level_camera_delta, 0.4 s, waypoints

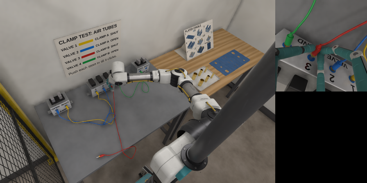R -115 1040 859, -20 95 26, -79 0 -61, 5, tips 0 -20 198, 3 1 199, -4 1 200. Base. Camera 1955, 6 78 63, 100 -8 0

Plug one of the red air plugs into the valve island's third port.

R496500506500500500512t500514496i480489490m522489489 B500500500
